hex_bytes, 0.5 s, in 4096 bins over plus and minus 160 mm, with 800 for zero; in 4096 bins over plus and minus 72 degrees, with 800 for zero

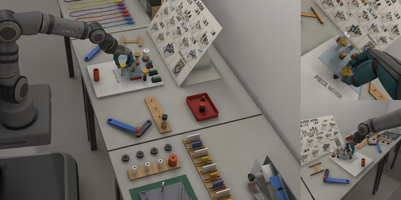R -71 1069 1269, 0 100 0, 95 0 31, 17, tips 12 23 105, 18 54 105, 4 52 105. Camera 1134, 3 71 71, 100 -4 0

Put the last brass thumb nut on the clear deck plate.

7FD7FF7F87F77FBAABF708168027FE800800800800800800
